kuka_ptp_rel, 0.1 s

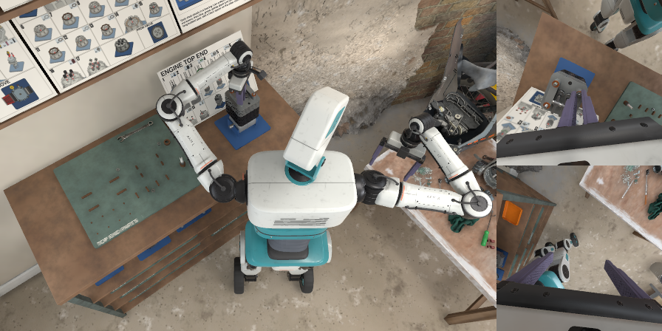R joints 73 109 -56 135 -63 105 -119, 196 -388 179, -18 10 -98, -50 -87 0, 128. L joints 116 38 -94 92 -69 101 -56, 465 184 263, 0 0 -100, -93 36 0, 12. Torso joints 402. Base. Camera -430 190 1465, 45 -2 -89, -1 -100 2

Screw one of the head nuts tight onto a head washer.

R: PTP_REL {A1 -0.02, A2 -0.05, A3 -0.01, A4 0.00, A5 -0.02, A6 -0.01, A7 0.05}
L: PTP_REL {A1 -0.97, A2 0.00, A3 1.27, A4 -0.11, A5 -0.63, A6 0.75, A7 -11.21}
L: GRIP(0.2)
